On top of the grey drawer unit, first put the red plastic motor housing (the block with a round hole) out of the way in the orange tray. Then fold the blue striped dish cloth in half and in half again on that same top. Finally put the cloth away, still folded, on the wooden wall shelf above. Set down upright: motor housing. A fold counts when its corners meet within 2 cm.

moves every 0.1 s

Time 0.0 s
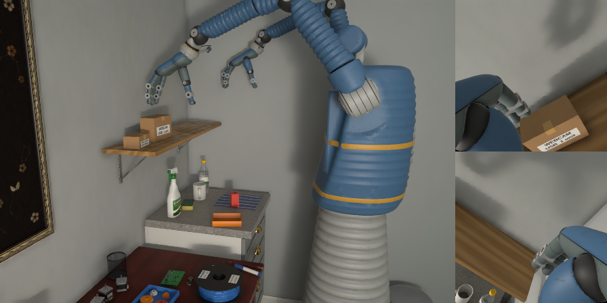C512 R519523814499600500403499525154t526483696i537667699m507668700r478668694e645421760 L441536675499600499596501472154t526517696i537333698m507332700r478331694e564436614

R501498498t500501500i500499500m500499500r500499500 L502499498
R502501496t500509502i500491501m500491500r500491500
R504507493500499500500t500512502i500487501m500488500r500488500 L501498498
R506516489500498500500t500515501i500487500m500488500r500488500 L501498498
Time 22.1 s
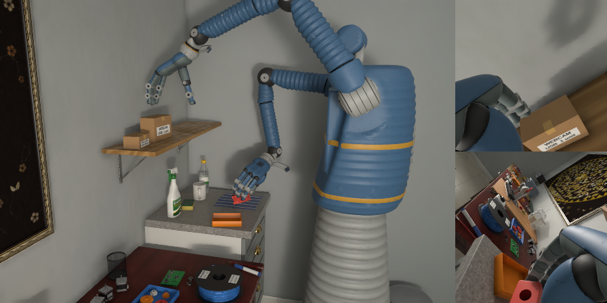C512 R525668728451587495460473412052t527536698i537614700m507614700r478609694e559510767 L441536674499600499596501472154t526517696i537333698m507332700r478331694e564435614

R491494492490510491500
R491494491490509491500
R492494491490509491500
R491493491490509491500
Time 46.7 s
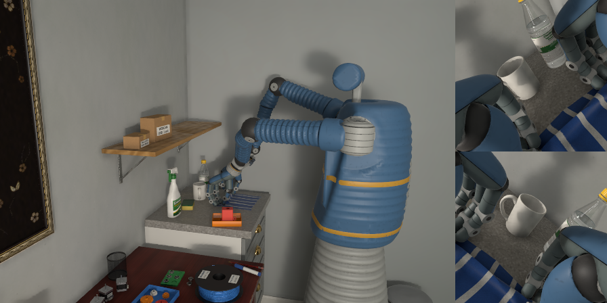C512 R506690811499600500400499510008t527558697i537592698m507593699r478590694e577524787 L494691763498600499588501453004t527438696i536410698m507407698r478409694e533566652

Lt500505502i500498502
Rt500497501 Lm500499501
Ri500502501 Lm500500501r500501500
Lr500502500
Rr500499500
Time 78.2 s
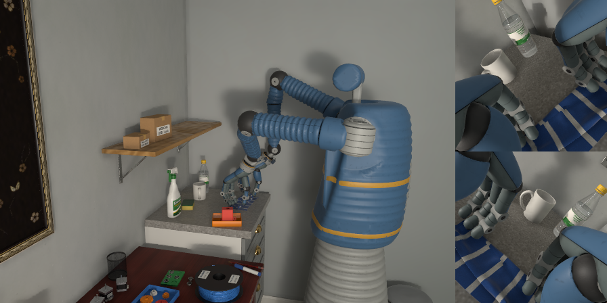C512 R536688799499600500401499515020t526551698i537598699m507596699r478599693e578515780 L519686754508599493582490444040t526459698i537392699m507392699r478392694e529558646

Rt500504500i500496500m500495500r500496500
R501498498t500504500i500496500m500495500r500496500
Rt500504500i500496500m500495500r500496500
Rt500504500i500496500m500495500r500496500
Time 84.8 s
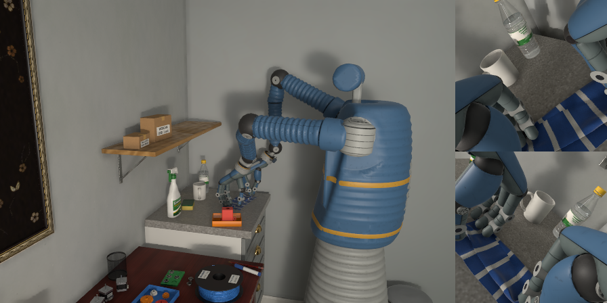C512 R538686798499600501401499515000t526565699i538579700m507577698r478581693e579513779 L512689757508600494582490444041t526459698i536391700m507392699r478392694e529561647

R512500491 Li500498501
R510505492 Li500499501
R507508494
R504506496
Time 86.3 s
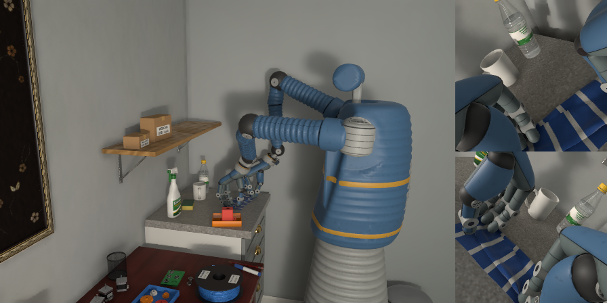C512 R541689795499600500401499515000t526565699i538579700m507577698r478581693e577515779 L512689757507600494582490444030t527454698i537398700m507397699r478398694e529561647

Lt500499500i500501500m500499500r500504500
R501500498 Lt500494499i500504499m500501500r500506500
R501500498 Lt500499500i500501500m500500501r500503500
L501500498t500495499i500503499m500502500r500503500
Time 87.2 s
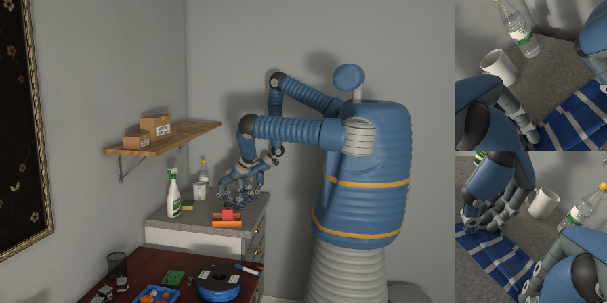C512 R541690795499600500401499515000t526565699i538579699m507577698r478581693e577516779 L512689757508600494582490444025t527451698i537401700m507400700r478399694e529561647

Li500497501
Li500497501m500499500
L502500498i500496501
L502501498501500502500
L502501497502500504500
L503501497503500505500
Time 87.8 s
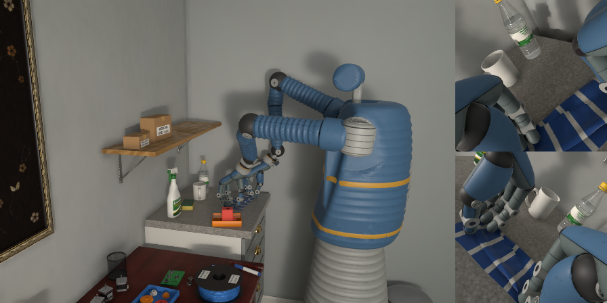C512 R541690795499600500401499515000t526565699i538579699m507577698r478581693e577516779 L512689757505600495583493444026t527451698i537400700m507399700r478399694e530561647

L502501497503500505500m500500499
L502501498503500504500
L502501498503500504500
L502501497503500504500
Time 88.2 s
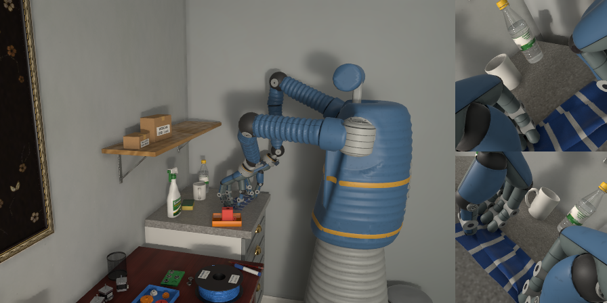C512 R541690795499600500401499515000t526565699i538579699m507577698r478581693e577516780 L513690757499600499583500444026t527451698i537399700m507399699r478399694e529560647

L502501497502500504500m500500501
Li500497500
hold
hold
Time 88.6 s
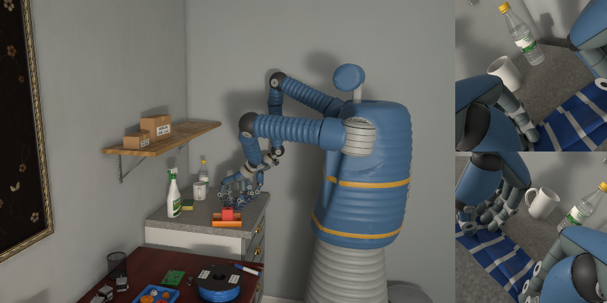C512 R541690795499600500401499515000t526565699i538579699m507577698r478581693e577516780 L513690757496600501583503444027t527451698i537397700m507399700r478399694e529560647

Li500499500
Lt499500500i500500501
Li500501500
hold
Li500501500
Lt499501499
L498500500t499510499i500492500m500491499r500491500
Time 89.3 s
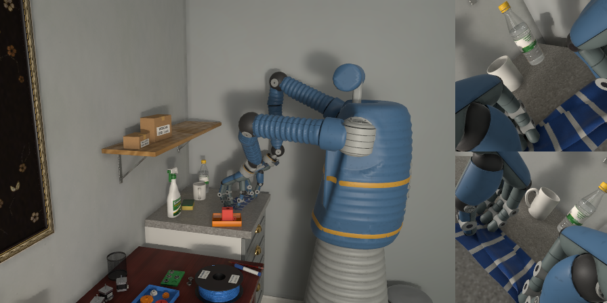C512 R541690795499600500401499515000t526565699i538579699m507577698r478581693e577516780 L513690757497600501583503444026t526451698i537398700m507399700r478399694e529560647

L494500503500500499500t500520499i500481499m500481499r500487500
L489500506t500523500i500472499m500472499r500478500
L486500508t501520500i500473499m500483500r500485500
L488500507t501514500i500481499m500491501r500490500
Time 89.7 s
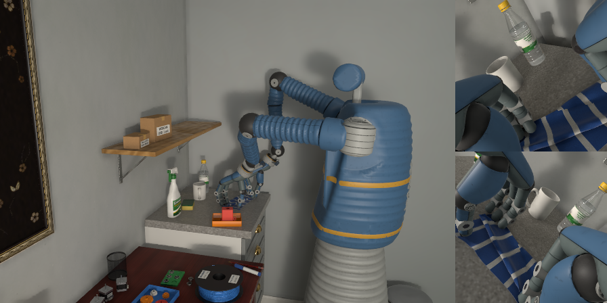C512 R541690795499600500401499515000t526565699i538579699m507577698r478581693e577516779 L510690759498600500583502444075t526473697i537372699m507374698r478378694e530561648

Lt501509500
L498499501i500505501
Lt500492501i500504502m500498501
Lt500482499i500508501m500501500
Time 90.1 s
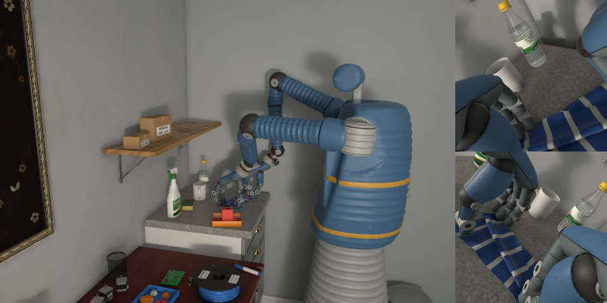C512 R541690795499600500401499515000t526565699i538579699m507577698r478581693e577516779 L508690760498600500583502444084t527481697i537367699m507374699r478375694e530561649

Lt501474498i500510500m500504500
Lt501476496i500511499m500505499
Lt501487499i500508500m500506500r500504500
Lt500498500m500505500r500507500
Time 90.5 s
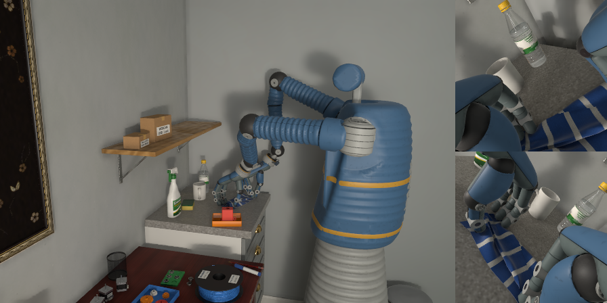C512 R541690795500600500401499515000t526565699i538579699m507577698r478581693e577516779 L508691760497600500583502444047t528452695i537379699m507379698r478375694e530561649

Lt499504502i500501500m500504501r500507500
Lt499505502m500503501r500506500
Lt499505501r500504500
Lt500503501m500502500r500504500
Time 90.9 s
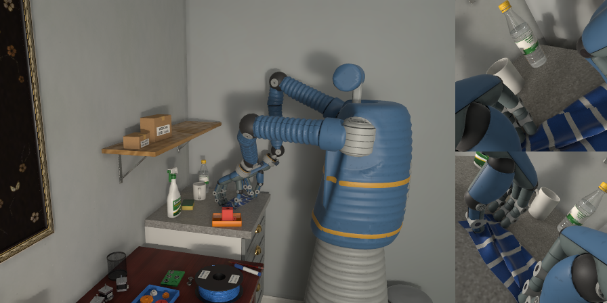C512 R541690795499600500401499515000t526565699i538579699m507577698r478581693e577516779 L507690760497600501583503444048t527456697i537380699m507383699r478383694e530561649

Lt500503500
Lt500503501
Li500499501
Lt500503501m500500501
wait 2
Li500501500r500501500
hold
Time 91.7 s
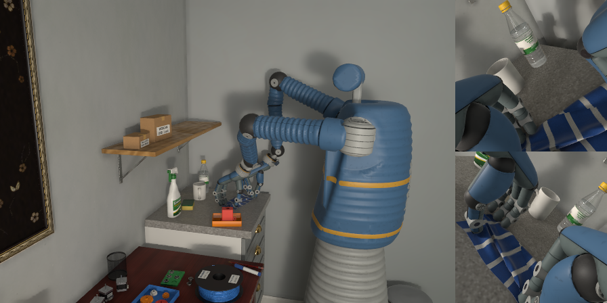C512 R541690795499600500401499515000t526565699i538579699m507577698r478581693e577516779 L507690760497600500583502444051t527459698i537380700m507385700r479387694e530561649

L501498498t500501500
L501496499499500499500t500494499i500504499m500502499
L501494499498499498500t501485497i500509499m500505499
L500490499497498496500t502477494i500513497m500507498
L499486499496496493500t502480495i500512498m500507499r499502500
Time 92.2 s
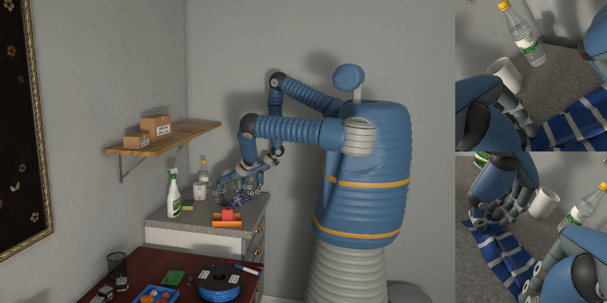C512 R541690795500600500401499515000t526565699i538579699m507577698r478581693e577516779 L508689760499600498583499445030t528445695i537389698m507390698r479387694e531561649

L500484499495496491500i500508499m500506499r499504500
L502486499494496490500t500497500m500504500r500505500
L504492498495497492500t499503502i500500501m500503500r500505500
L504499498497497495500t497524506i500495502m500497502r500501500
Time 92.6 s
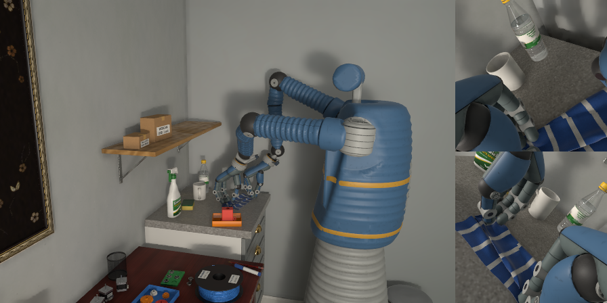C512 R541690795499600500401499515000t526565699i538579699m507577698r478581693e577516779 L508685760511599492585487449013t529435693i537397698m507396698r478393694e531560650

L503505498499498497500t498523505i500496502r500499500
R501498499 L501498498500500500500
L500495498
L500493498501501502500
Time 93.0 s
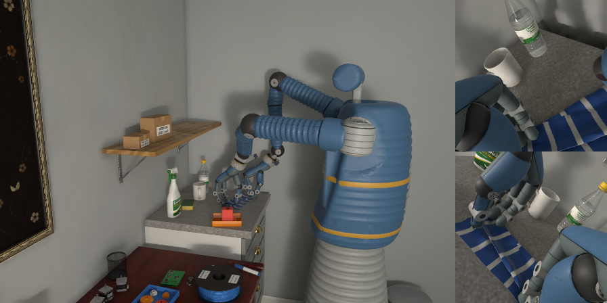C512 R541690796500600500401499515000t526565699i538579699m507577698r478581693e577516779 L509685760513599491585484450040t526458698i537392700m507392700r478392694e532561651

hold
hold
hold
R500499498500500499500 L501498499
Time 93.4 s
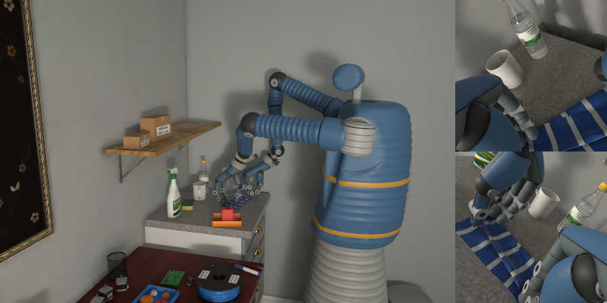C512 R541690796499600500401499515000t526565699i538579699m507577698r478581693e577516779 L509685759512599491585485450040t526458698i537392700m507392700r478392694e532560650

R500500498500500497500
R500501498499500496500
R500502499499500496500
R501501499
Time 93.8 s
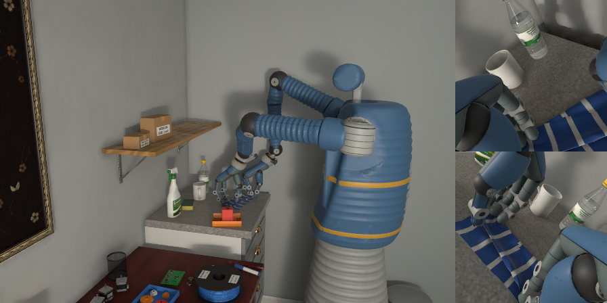C512 R541690796504600499401504515000t526565698i538579699m507577698r478581693e577515779 L509685760512599491585485450040t526458698i537392700m507392700r478392694e532560651

hold
R502500498
hold
hold
hold
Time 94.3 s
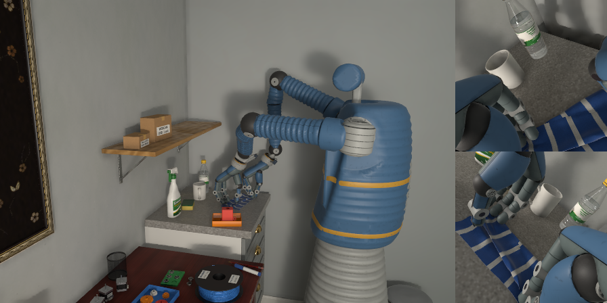C512 R541690796504600499401504515000t526565698i538579699m507577698r478581693e577515779 L509685760512599491585485450040t526458698i537392700m507392700r478392694e532560651

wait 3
L501499498
L501500498
hold
L501500498
L502500498
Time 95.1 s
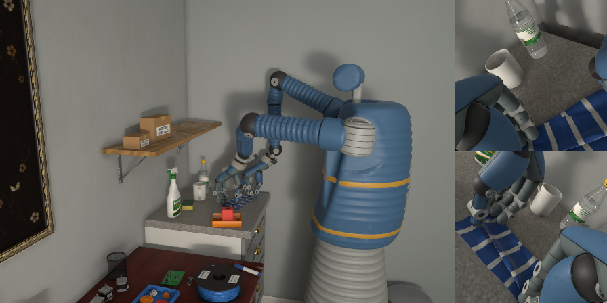C512 R541690796504600499401504515000t526565698i538579699m507577698r478581693e577515779 L509686759512599491585485450040t526458698i537392700m507392700r478392694e532560651

hold
L502500499
L501500499
hold
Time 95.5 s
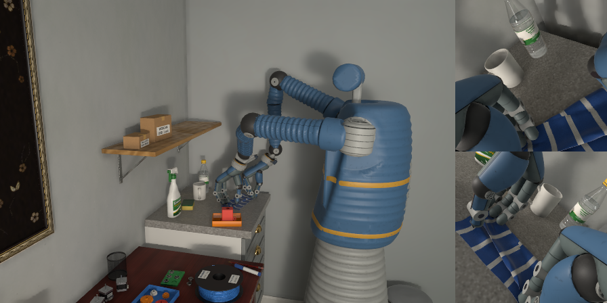C512 R541690795504600499401504515000t526565698i538579699m507577698r478581693e577515779 L509686760512599491585485450040t526458698i537392700m507392700r478392694e532561651

L501500498
hold
hold
hold
hold
